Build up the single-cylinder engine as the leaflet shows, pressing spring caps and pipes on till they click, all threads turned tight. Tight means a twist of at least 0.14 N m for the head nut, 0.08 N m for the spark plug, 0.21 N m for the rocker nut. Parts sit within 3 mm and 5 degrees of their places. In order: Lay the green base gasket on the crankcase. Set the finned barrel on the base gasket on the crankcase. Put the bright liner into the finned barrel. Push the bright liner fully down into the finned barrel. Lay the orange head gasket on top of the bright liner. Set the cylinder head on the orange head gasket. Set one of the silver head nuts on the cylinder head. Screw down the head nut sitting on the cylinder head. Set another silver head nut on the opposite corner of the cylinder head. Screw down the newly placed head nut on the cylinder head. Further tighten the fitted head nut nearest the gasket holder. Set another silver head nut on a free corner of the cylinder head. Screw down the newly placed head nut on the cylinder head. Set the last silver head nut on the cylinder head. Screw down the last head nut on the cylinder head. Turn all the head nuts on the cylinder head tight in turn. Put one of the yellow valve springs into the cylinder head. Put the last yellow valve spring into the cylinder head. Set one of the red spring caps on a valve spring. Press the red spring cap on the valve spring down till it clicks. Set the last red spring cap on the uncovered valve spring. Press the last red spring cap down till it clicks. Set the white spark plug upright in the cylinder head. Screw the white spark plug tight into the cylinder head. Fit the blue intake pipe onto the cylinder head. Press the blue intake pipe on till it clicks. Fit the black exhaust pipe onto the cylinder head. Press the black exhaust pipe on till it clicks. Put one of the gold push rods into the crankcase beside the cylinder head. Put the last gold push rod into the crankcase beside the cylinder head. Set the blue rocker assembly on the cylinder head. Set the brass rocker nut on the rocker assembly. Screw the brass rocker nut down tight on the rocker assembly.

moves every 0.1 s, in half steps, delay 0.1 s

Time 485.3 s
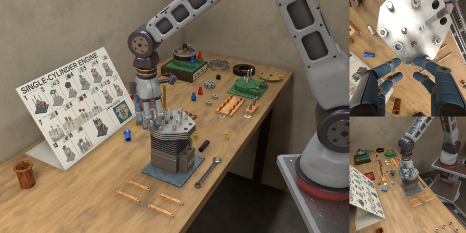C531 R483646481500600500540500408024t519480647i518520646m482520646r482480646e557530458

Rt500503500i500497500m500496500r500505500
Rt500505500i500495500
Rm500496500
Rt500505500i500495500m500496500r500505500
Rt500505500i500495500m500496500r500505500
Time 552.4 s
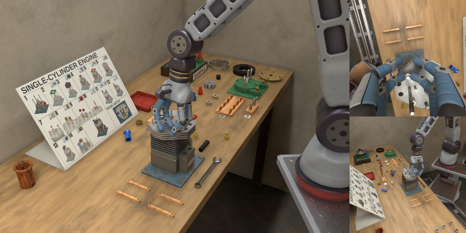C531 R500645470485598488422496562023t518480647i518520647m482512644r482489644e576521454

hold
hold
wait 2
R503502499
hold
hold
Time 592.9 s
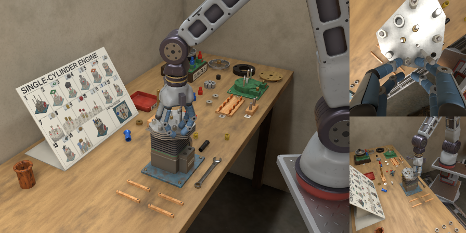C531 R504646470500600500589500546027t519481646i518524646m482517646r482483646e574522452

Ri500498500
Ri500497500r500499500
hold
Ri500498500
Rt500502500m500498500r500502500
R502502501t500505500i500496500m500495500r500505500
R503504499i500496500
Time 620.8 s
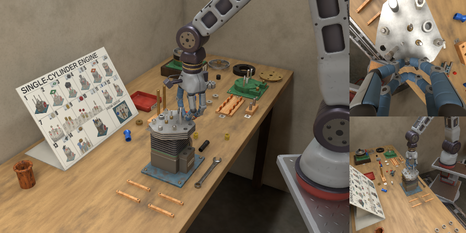C531 R515646491500600500456500590006t516488645i518510645m482504645r482495645e578521459

R501500498500506500500
hold
hold
Rt503530481i499457467
Ri499457467
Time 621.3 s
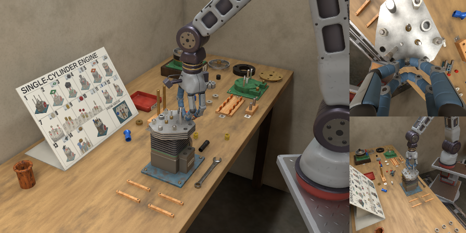C531 R515646491500600500458500591006t516488645i518510645m482504645r482495645e578521458

Rt503530482i499457467
Ri498456467
Ri498456467
R500500500500498500500i498456467
R499500502500486500500i498456467
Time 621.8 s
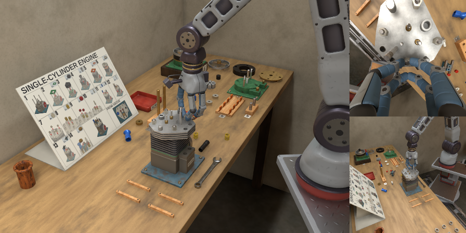C531 R515646491500600500457500590006t517488645i518510645m482504645r482495645e578521458

R499500504500472500500i498456467
R497500505498464499500i498456467
R497500505498466499500i498457467
R498500503500478500500i498456467
Ri498457467
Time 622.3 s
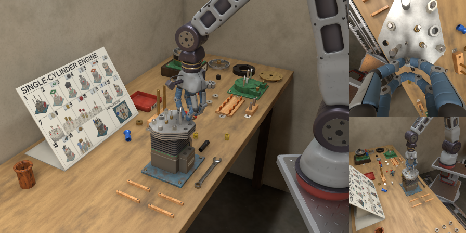C531 R515646493501600500435501576006t519488645i518510645m482504645r482495645e578522459

Ri498457467
Rt499530482i498457467
Rt499524487i499465477m500467477r500533477
Rt500508497i499487495m500487494r500513494
R500498500t501500500i500500501m500500501r500501500
Rt501499500i500501500m500501500r500499500
hold
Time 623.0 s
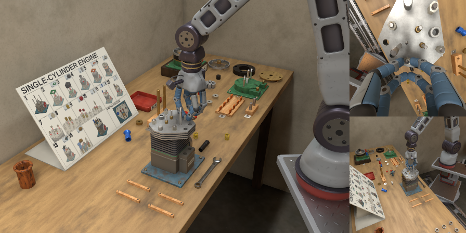C531 R515646492501600500435500576011t519486646i518513646m482507646r482493646e578521459

Rt500500499i500500499m500500499r500500499
Rt500498499i500502499m500502499r500498499
Rt500494500i500506500m500507500r500493500
Rt499492501i500507501m500511501r500489501
Rt499494501i500505501m500510501
Rt499498501r500493501
Rt500501500m500503500
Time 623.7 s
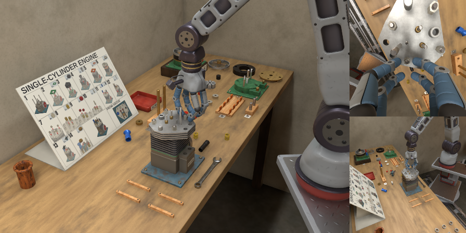C531 R515646492501600500435500576024t518478646i518518646m482518646r482482647e578521459

Rt500502500i500502500m500502500
R500498500t500502500
Ri500502501
R500498500i500500501
R500498500i500499500
hold
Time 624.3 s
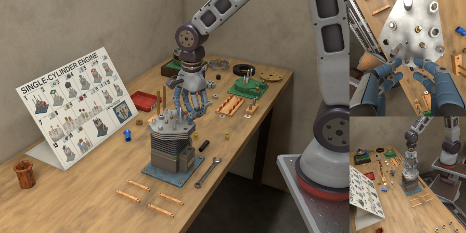C531 R515645492501600500435500576024t518480646i518520647m482519646r482481647e578521459

hold
hold
R500480500
R498456499
R498428499500496500500
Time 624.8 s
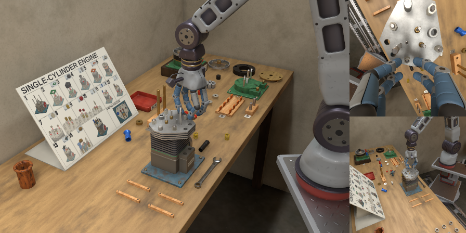C531 R515641492500600500435500576023t518480646i518519646m482519646r482481647e581520458

R494414498500486500500
R482424495500460500500
R465452491501434498500
R456480489501416498500
R453496487500410500500
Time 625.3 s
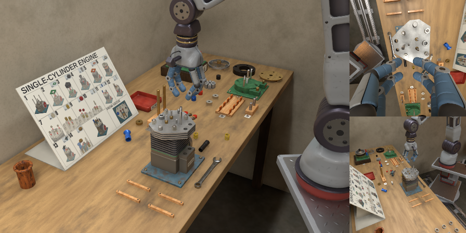C531 R507626491501600501406500535023t518480646i518519646m482519646r482481647e584519455

R453504487500408500500
R453508487498406499500
R455508488500406500500
R455508488500408500500
R456506486500408500500
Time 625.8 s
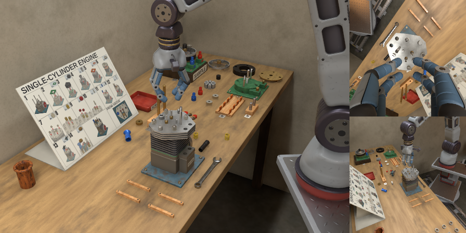C531 R495627487501600500411501454023t518480646i518519646m482519646r482481647e575522456

R455508488500408500500
R453508487500408500500
R455514488500408500500
R459538489500416500500
R465558491499430502500
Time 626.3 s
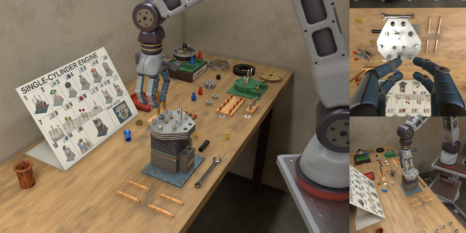C531 R484633484501600500471501404023t518480646i518519646m482519646r482481647e564526458

R479562495500458500500
R492550497500482500500
R498528499
R500510500
hold
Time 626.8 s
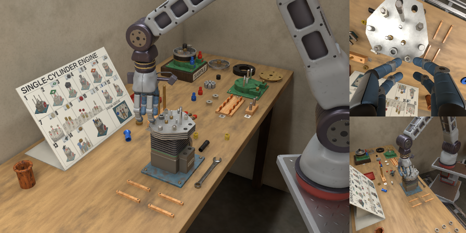C531 R482642484501600500484500401023t518480646i518519646m482519646r482481647e558530459

hold
hold
R502514501500502500500
R502528501500504500500
R500524500
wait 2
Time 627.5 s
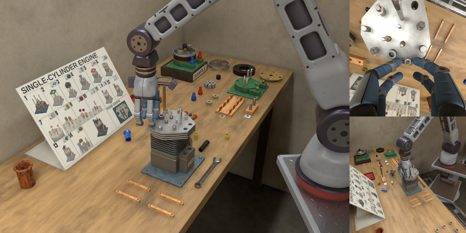C531 R482646484501600500482500402022t518480646i518519646m482519646r482481647e556531460

hold
R500500500i500499500m500499500r500502500
R500502500t500504500i500496500m500495500r500505500
hold
Ri500496500m500495500r500505500
Rt500504500i500496500m500495500r500505500
Rt500504500i500496500m500495500r500505500
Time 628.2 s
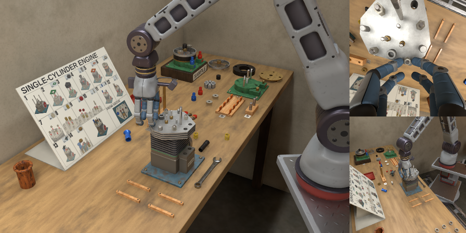C531 R482646484501600500482500402014t518485646i518515646m482514647r482487647e556531460

Ri500496501m500495500r500505500
Rt500499500i500496500m500495500r500506500
Ri500501500m500495500r500506500
Rm500495500r500505500
Rt500506498i500491496m500492496r500509496
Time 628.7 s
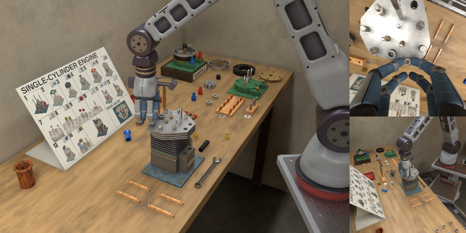C531 R482646484501600500482500402012t518485646i518513647m482508647r482493647e556531460

Rt500519491i500472486m500475484r500526483
Rt500530483i500458472m500461470r500539469
Rt500532480i500455467m500458465r500542464
R500500500502504501500t500531480m500459466
R501500503504522501500
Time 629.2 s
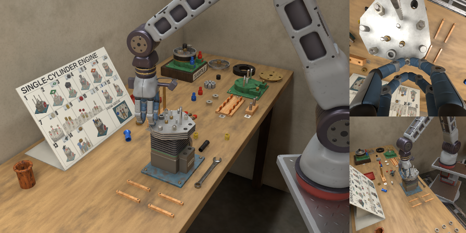C531 R482646484501600500481500402006t518489645i518511645m482505645r482496645e556531460

R501500506508538498500
R501500506509538497500m500460467
R501500503507530497500
R501500503504516498500
hold
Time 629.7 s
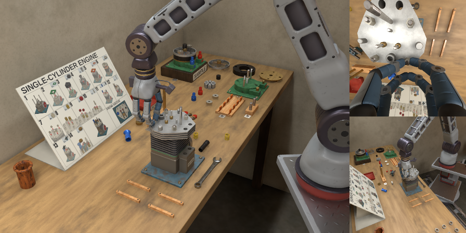C531 R482646485503600506457507410006t517489645i518511645m482505645r482496645e556531459

R499500502
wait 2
R498500499499488502500
R498500499495474504500
R498500496492468504500
R498500496493470503500
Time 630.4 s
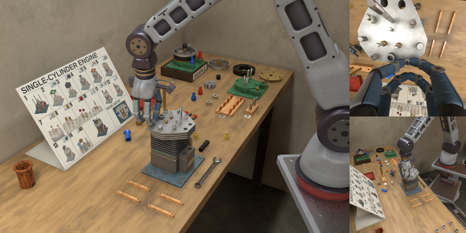C531 R482646484501600503470503405006t517489645i518511645m482505645r482496645e556531459

R498500499494480501500
R500500500
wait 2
Rt500516492i499475487m500477486r500524486
Rt500501500i500499500m500499500r500501500
Rt500499500i500500501m500501500r500499500
R500500500i500501500
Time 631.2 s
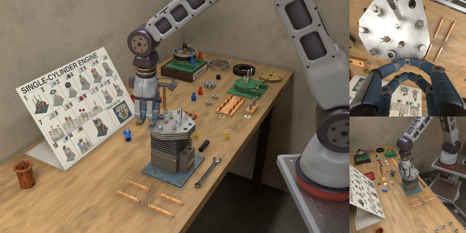C531 R482646484500600500478500402010t518487646i518513646m482507646r482494646e557531460

Rt500500499m500500499r500500499
Rt500500499i500500499r500500499
Rt500496500i500504500m500504500r500496500
Rt500492500i500507500m500510501r500490500
Rt500492501i500509500m500510501r500489501
Rt500496501i500508501m500508501r500491501
Rt500500501i500507501r500494501
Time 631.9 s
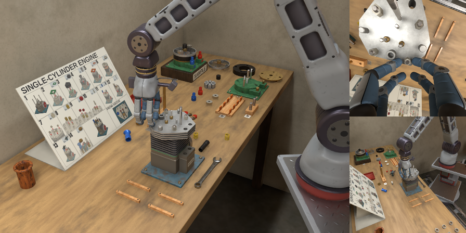C531 R482646484500600500479500402025t518479646i518519646m482516646r482485646e557531460

Rt500500501i500503501m500502500
Rt500502500i500498500m500498500r500502499
Rt500510497i500485496m500486495r500514495
Rt500517493i500475490m500476489r500525489
Rt500499500i500500501m500504501r500496501
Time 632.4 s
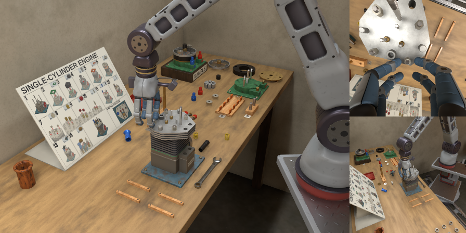C531 R482646484500600500479500402015t518484645i518516645m482512644r482488644e556531460

hold
R500498500t500492503i500509504
R500498500t500496502i500505502
R500498500t500499500i500504501
R500498500t500501500
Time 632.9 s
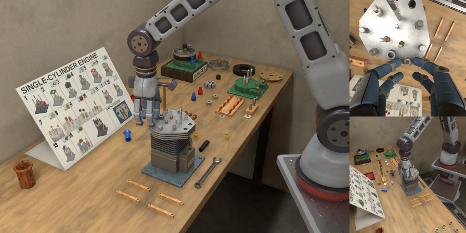C531 R482646484500600500479500402024t518479647i518519647m482519647r482481646e557530460

R500498500
Ri500499500
hold
hold
R500482500t500497500i500503500m500504500r500496500
R502462501t500496500
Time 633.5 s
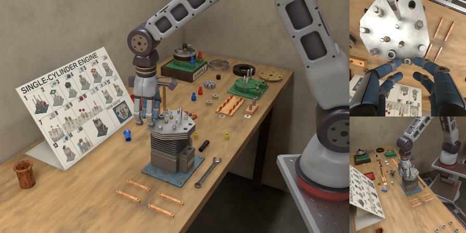C531 R482644484501600500479500402023t518480647i518520647m482520647r482480647e557530459

R505444506m500504500
R515444517501500503500
R536464542502502508500
R559492570502502511500
R573512587504502512500
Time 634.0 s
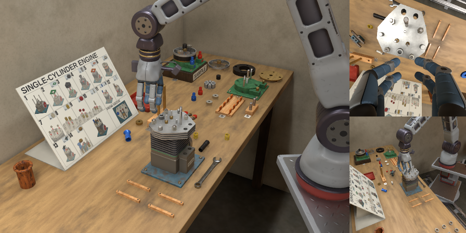C531 R487634490496600501478500402030t518477647i518523647m482524647r482477647e568525460

R580520592503504514500
R580528592504504515500
R578536591504502515500
R573552584504502512500
R564570576505504511500
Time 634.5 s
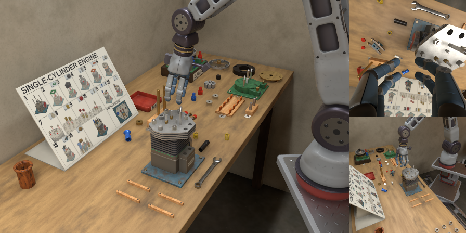C531 R509643515482598504476499403030t518477647i518523647m482524647r482477647e578523467

R550590561504502508500
R540604547503502507500
R526614530502502504500
R516610516
R505586506502500501500
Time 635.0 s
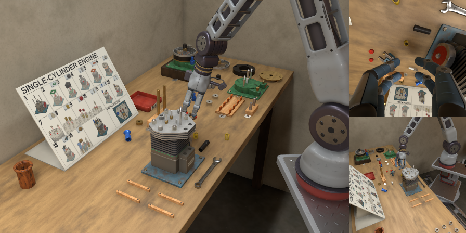C531 R518669526477597506474500403030t518477647i518523647m482524647r482477647e570531483

R503558502
R502528501
R500510500
hold
hold
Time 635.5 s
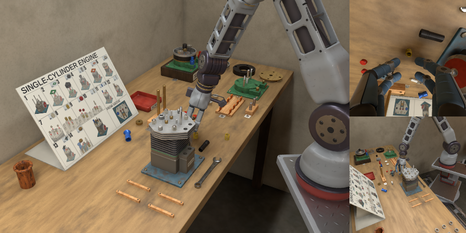C531 R518677527477597506474500403030t518477647i518523647m482524647r482477647e566535487

hold
R499518497
R498536496
R498544496
R500536500
R500524500
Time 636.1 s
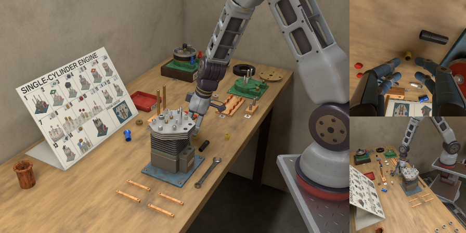C531 R518684526477597506474500403030t518477647i518523647m482524647r482477647e562539491

hold
hold
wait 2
Rt500502500i500497500m500498500r500502500
Rt500505500i500494500m500495500r500505500
Rt500505500
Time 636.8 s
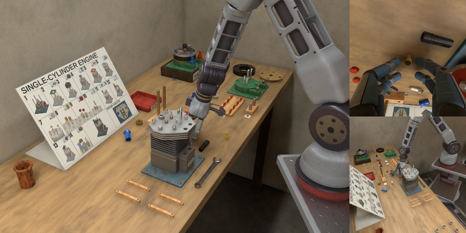C531 R518686526477597506474500403028t518478647i518522647m482523647r482477646e561540492

Rt500505500i500494500m500495500r500505500
Rt500505500i500496500m500495500r500505500
Rt500501500i500497499m500498500r500501500
Rt500506498i500491497m500492498r500508498
Rt500511496i500483493m500484494r500515494
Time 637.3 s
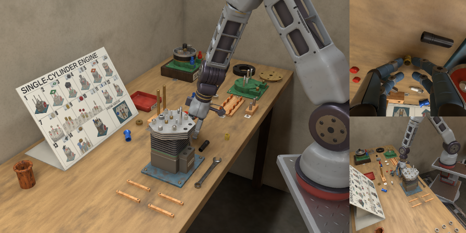C531 R518686526477597506474500403015t518484647i518515647m482516646r482484646e561540492

Rt500517492i500477489m500477489r500522489
Rt500516493m500483492r500517492
Rt500515494i500479491m500489495r500511495
Rt500513495i500480492m500491497r500509497
Ri500481492
Rt500512495i500483493m500493497r500507497
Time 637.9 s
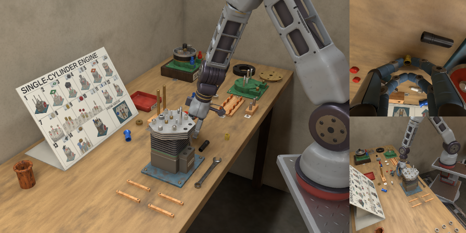C531 R518686526477597506474500403011t518486646i518513646m482506643r482494643e561540492

Rt500509497i500487495m500497499r500503499
R500496500t500506498i500491497m500501500r500499500
R500480500t500505499i500493498m500503501r500497501
R500458500t500504498i500495498m500504501r500496501
R500422500t500504499i500496499m500504502r500496502
R499392497t500503499
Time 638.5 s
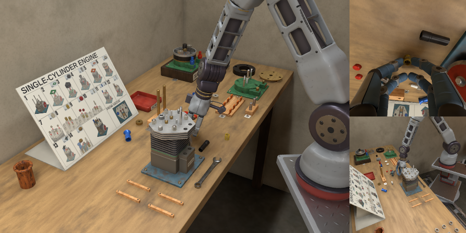C531 R518677526477597506474500403013t518485647i518514647m482509645r482490644e566535487

R496376492500498500500m500503501
R490378483500496500500r500498500
R477386462500492500500i500496498r500498500
R465398442500488500500t500502499m500501500
R453414424500484500500i500497499m500501500
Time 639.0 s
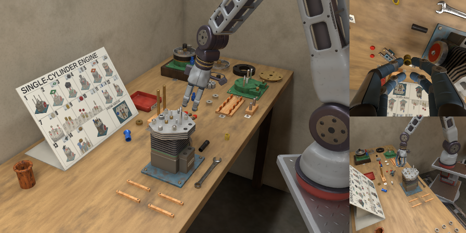C531 R515649520476597506478500403014t518485647i518515647m482512646r482488645e580523468

R447426412500482500500t500503499i500495499m500499500r500501500
R442438404500482500500t500507497i500491497m500495498r500506498
R441444406500482500500t500510496i500485494m500490496r500510496
R447460415500482500500i500487495m500492497
R457478432500486500500t500507498i500488496m500496499r500504499
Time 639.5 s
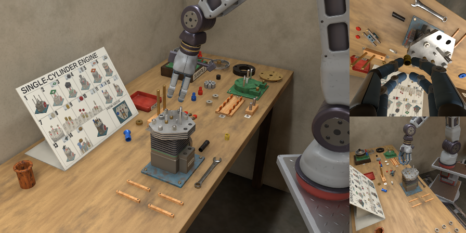C531 R501632498476597503493502400012t518486646i518514647m482507644r482493643e584519456

R474504457500492500500t500506498i500490496m500500501r500500501
R488524479499496502500t500505498i500492497m500502500r500498501
R496522495t500504499i500494498m500503501r500497501
Ri500495498m500503501r500497501
Rt500503499m500504501r500496501
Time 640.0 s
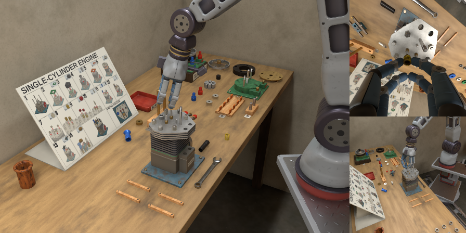C531 R496633490476597502499502400013t518485647i518514647m482509645r482491645e582520455

R500500500i500496499m500503501
Rt500503499i500496499r500497501
Ri500497499m500502501
Ri500496499
hold
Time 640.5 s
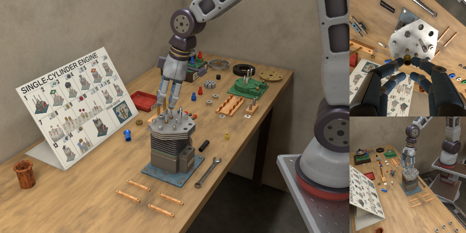C531 R496633490475597502499502400014t518485647i518515647m482513646r482488646e582520455

R500502500t500502499
R500506500499500494500i500496499
R499512502498500492500r500499500
R499516502
R502518501t500504499i500494498m500498499r500502500
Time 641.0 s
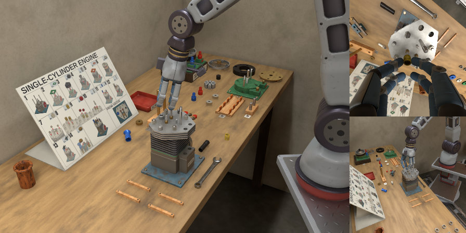C531 R496636490479598501499501400014t518485647i518515647m482513646r482487646e580521456

R500524500t500505498i500492497m500496498r500504499
R500528500t500506498i500491496m500495498r500505498
R500528500t500505498i500493497m500498499r500502499
R501524498t500504499i500494498m500501501
R500516500i500495499r500498501
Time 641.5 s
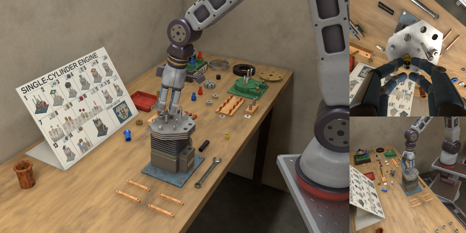C531 R496642490479598501499501400013t518485647i518514647m482509644r482491644e576522458

hold
Rt500503499m500502500r500498501
Ri500495498m500502500
Rt500502499i500496498m500501500
Rt500501500i500499500
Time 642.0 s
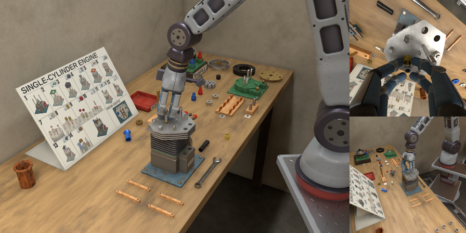C531 R496643490479598501499501400013t518485647i518515647m482512645r482489645e576522458

Rt500500499i500501500m500499500
Rt500499500
Ri500501500m500501500r500499500
Rt500499500i500501500r500498500
Rt500497500i500503500m500504500r500496500
